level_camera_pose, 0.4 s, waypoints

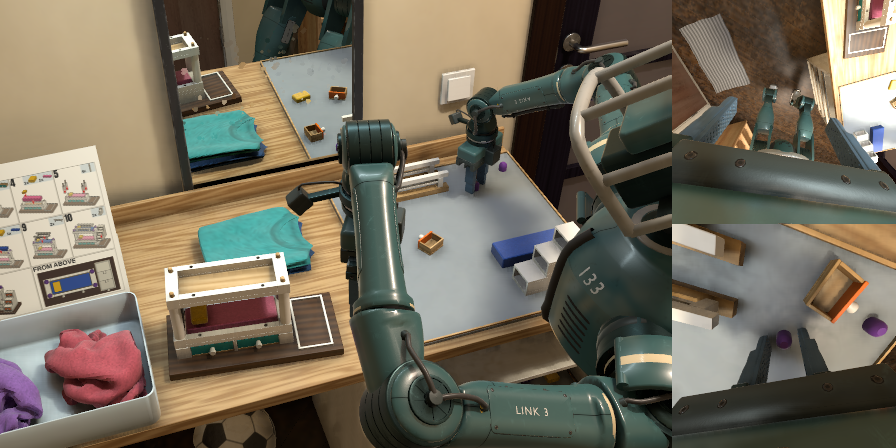R 300 1180 1507, 0 100 0, 67 0 75, 34. L 29 771 787, 0 100 0, 21 0 98, 110. Base. Camera 1205, -1 65 76, 100 1 0
R575795627500600500567500575034 L507693447500600500521500598110 B500500500

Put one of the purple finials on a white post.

R575795627500600500567500574008
